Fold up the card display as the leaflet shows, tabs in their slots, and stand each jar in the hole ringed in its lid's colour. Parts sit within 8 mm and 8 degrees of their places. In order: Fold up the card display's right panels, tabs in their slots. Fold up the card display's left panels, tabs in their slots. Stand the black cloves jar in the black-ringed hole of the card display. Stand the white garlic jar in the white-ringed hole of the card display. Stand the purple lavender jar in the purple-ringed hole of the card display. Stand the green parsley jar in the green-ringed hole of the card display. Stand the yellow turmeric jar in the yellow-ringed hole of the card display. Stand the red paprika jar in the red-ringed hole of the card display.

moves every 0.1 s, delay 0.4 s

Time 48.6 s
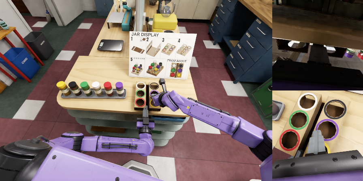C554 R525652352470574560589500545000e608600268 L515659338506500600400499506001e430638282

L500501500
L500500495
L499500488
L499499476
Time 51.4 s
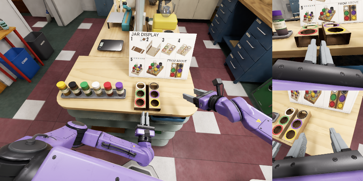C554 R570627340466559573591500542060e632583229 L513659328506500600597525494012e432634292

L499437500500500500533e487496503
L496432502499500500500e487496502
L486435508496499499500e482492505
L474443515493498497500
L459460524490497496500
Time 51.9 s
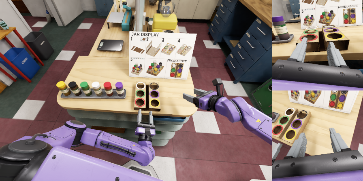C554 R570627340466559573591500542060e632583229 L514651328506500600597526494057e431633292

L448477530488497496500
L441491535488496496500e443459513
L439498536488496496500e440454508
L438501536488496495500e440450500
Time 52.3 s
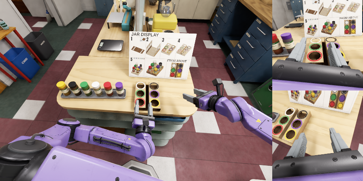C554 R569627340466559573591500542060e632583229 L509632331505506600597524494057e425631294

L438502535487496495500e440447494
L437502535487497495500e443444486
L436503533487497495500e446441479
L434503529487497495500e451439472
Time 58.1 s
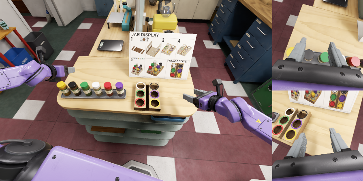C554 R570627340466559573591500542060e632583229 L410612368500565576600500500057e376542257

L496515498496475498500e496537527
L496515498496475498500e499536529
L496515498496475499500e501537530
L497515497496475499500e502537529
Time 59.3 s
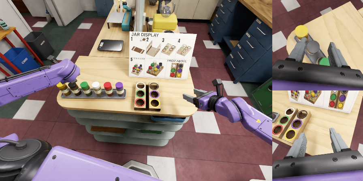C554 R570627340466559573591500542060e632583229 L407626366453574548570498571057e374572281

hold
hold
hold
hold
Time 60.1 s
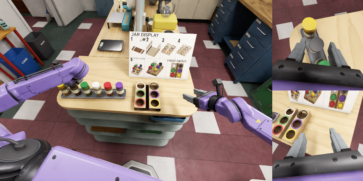C554 R570627340466559573591500542060e632583229 L406632365443576531548500588057e378580289

L499500496500501500500
L499500497500506500500
L500500497500512500500
L500500498500518500500
L501500498500522500500
L502499499500524500500
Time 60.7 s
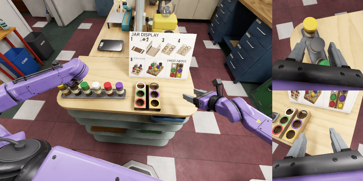C554 R570627340466559573591500542060e632583229 L406632364444576531548500588057e378580288

L503500499500525499500
L503500498499525499500
L502500498499525499500
L502500498500525500500e496473476
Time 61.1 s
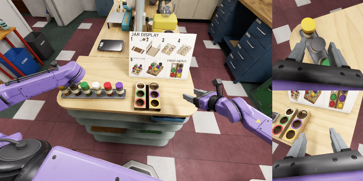C554 R570627340466559573591500542060e632583229 L406632363450576542564500576057e374574281

L503500497500525500500
L503500497500525500500
L504499497500525499500
L503499497500525499500
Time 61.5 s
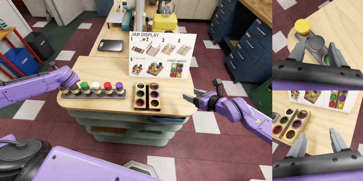C554 R570627340466559573591500542060e632583229 L406632363462577552581500559057e372568275

L503499497500525499500
L503500496500526500500
L503500496500526500500e503482484
L503500496500526500500
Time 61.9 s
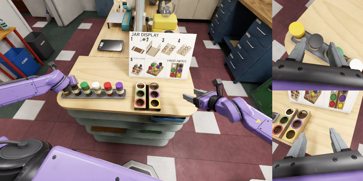C554 R570628340466559573591500542060e632583229 L407633362480577561595501531057e371558266

L503500495500525500500
L503500495500525499500
L503500495500525499500
L503499495500525499500
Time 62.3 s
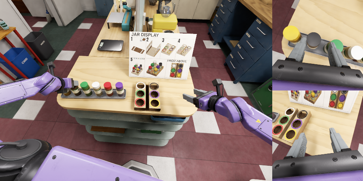C554 R570627340466559573591500542060e632583229 L408633361495577564600501507057e372555261

L503499496501524500500e504489500
L502498496501521500500e501498497
L502499496501517500500e498506495
L501499496e497507494
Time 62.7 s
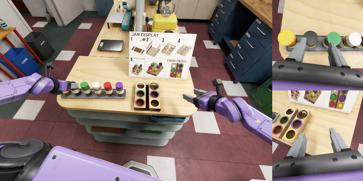C554 R570628340466559573591500542060e632583229 L410633359515577561597500476057e373548258

L501500497500506499500e498505496
L501500498
L501500499500501500500
hold
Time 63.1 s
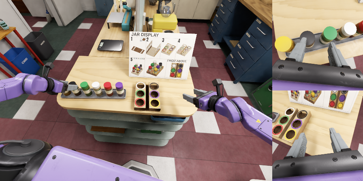C554 R570627340466559573591500542060e632583229 L410632358527577558590500457057e374547257

hold
hold
L498500502501498500500
L497500505501496500500
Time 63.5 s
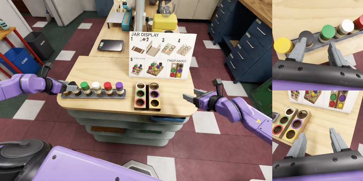C554 R570627340466559573591500542060e632583229 L410632357531577556588500452057e373548256

L495500507503491499500
L495500508504486499500e504489507
L495500507505483498500e501497502
L495499507506481498500e494515493
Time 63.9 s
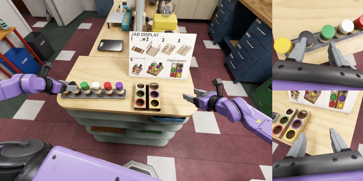C554 R570627340466559573591500542060e632583229 L410632357530577557588500452057e373548257

L494499507507479498500
L493498509508477498500
L492498510509476498500
L494497510509479499500
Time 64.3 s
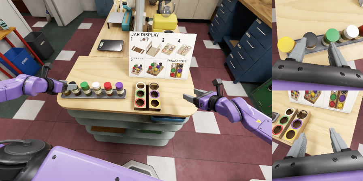C554 R570627340466559573591500542060e632583228 L409633360523575562593501464057e374546258

L495497508507483499500
L497498505505489500500
hold
L499499501501498500500
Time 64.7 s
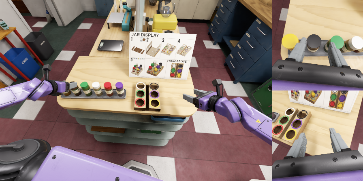C554 R570628340466559573591500542060e632583229 L407633362509569572599500486057e371555255

hold
hold
L500500500
L500509502
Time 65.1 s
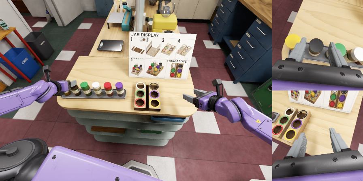C554 R570628340466559573591500542060e632583229 L405632364499564576600500502057e370561255

L500525507
L500534511
L499534511
L499525508
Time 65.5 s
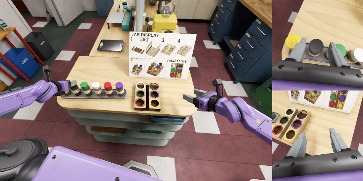C554 R570628340466559573591500542060e632583229 L405632364499564577600500502057e370561255

hold
L500506501
hold
hold
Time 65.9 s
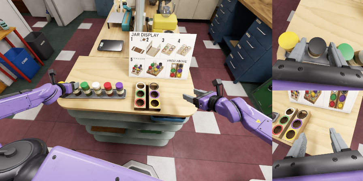C554 R570628340466559573591500542060e632583228 L405642367499564576600500502057e370565260

hold
L500500500500500500460
L500499500500500500460
L500499499500500500460
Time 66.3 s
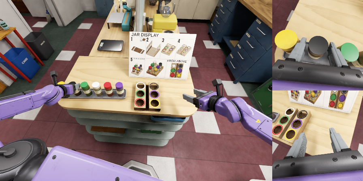C554 R570628340466559573591500542060e632583229 L405644368498564577600500502057e370567263

L500499500500500500490
L501491500500500500490
L501476500500500500490
L500457500e500484483
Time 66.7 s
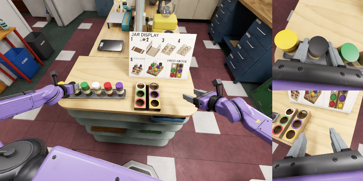C554 R570628340466559573591500542060e632583229 L405644368499564576600500502045e370567262

L500441499e502478480
L501432499500502500500
L503427499500504500500
L511429501500507500500
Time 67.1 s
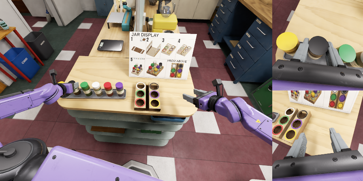C554 R570628340466559573591500542060e632583228 L405640368499565576600500502045e370566261

L524435502500509500500
L541448503501511500500e501496504
L557466504501512500500e500503520
L568482505501512500500e499511533
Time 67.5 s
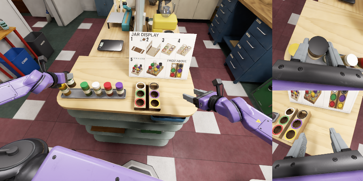C554 R570627340466559573591500542060e632583229 L405619368500565576600500500045e370559255

L573492506500511500500e499518543
L575497506500511500500
L575499505500511499500
L576499505501511499500
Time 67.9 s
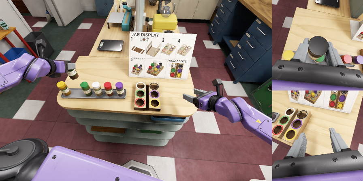C554 R570627340466559573591500542060e632583229 L418604369509565576599500489045e371556254

L576500504501511499500
L576502504501512500500
L575506505500512500500
L574512505500511500500
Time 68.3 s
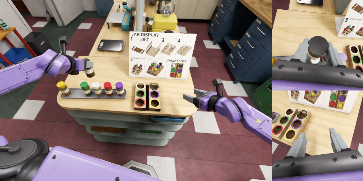C554 R570627340466559573591500542060e632583228 L442603370518565574597500477045e371563269

L573518504500511500500
L572524503500511500500
L570527503501512500500
L569529503501512499500
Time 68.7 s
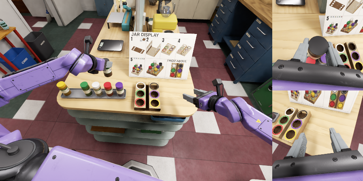C554 R570627340466559573591500542060e632583229 L466604372527565571593500464045e378576288

L569530503500512499500
L569530503500511499500
L568530503500511500500e550525525
L568531503500510500500
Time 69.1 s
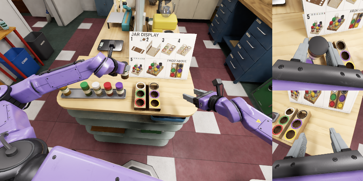C554 R570627340466559573591500542060e632583229 L489611373535565568588500453045e390586303

L567531503500509500500
L560529503
L548527502501504500500
L532520501
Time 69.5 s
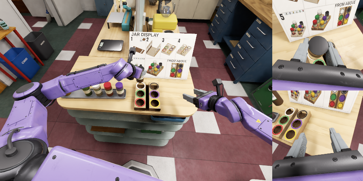C554 R570627340466559573591500542060e632583228 L511621374544565563582500443045e405593313

L517512500
hold
L500502500
hold
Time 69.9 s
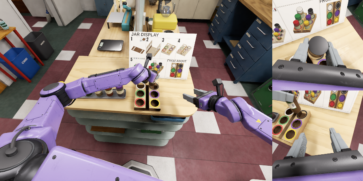C554 R570627340466559573591500542060e632583228 L529630375547565560578500437045e421600318

hold
hold
hold
L499506500
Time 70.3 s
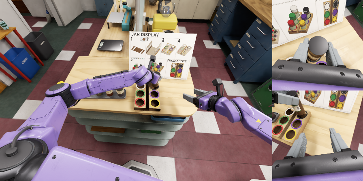C554 R570627340466559573591500542060e632583229 L532632375548564560578501437045e426601319

L498513500
L498525500e501514493
L499531500
L500530500
L500523499
